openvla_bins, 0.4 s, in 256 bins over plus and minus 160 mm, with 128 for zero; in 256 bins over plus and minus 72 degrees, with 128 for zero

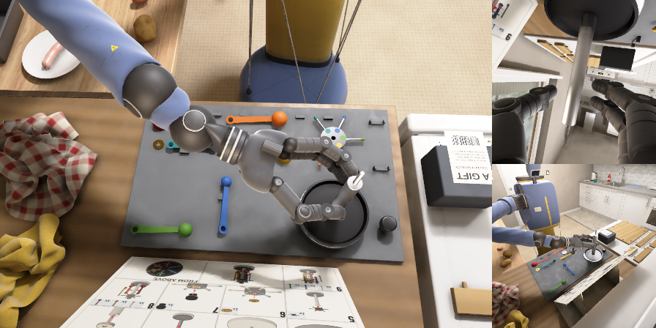R 156 45 565, 92 39 7, 32 -83 47, 53, tips 0 -38 177, 15 38 178, -15 37 178. Base. Camera 1555, -5 -38 -92

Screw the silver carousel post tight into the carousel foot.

125 126 119 120 85 143 92 128 128 128 128 128 128 128 128 128 128 128 128
